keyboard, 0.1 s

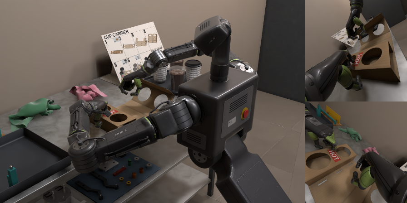R -111 741 1576, -17 97 -18, -95 -12 29, 4, tips 17 33 107, 18 60 108, 7 43 74, -10 40 66, -22 39 60. L -217 792 1449, 11 90 42, -24 43 -87, 29, tips 16 -16 107, 16 -77 107, 6 -43 74, -10 -40 66, -21 -39 60. Base. Camera 842, 0 44 90, 100 0 0

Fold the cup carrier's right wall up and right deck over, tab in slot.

R> d17 r11 w15 k1 e3 x1 thumb 0 0 -1
